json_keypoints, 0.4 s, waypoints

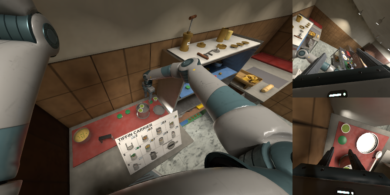R 735 -199 97, -1 0 -100, -94 -35 1, 60. L 342 -88 990, -23 -94 -25, -63 -5 77, 128. Head -15 48. Camera 134 -21 806, 64 -17 -75, -26 -97 0
{"right": {"points": [735.5, -199.2, 217.1, 772.0, -184.8, 96.9, 697.3, -212.9, 97.3]}, "left": {"points": [369.5, 25.4, 1019.8, 294.9, -90.9, 1047.7, 388.3, -84.1, 933.1]}, "head": [-0.261, 0.836]}

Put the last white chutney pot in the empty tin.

{"right": {"points": [750.5, -241.7, 174.0, 789.7, -232.4, 54.2, 711.9, -250.6, 53.9]}, "left": {"points": [369.8, 25.6, 1019.8, 295.2, -90.7, 1047.7, 388.6, -83.9, 933.1]}}
